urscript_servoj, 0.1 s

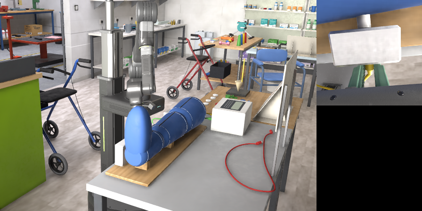R joints 45 46 105 19 24 -72, 326 -313 57, 16 3 -99, 16 -99 0, 15. Torso joints 495. Base. Camera 1316 -1582 737, -55 78 -31, 81 58 3
servoj([0.7870, 0.8110, 1.8306, 0.3345, 0.4229, -1.2481])
rq_move(221)
set_torso([0.495])
set_base([0.000, 0.000, 0.0000])

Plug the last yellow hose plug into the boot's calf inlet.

servoj([0.7991, 0.8099, 1.8338, 0.3658, 0.4177, -1.2892])
rq_move(186)
set_base([0.000, 0.000, 0.0009])
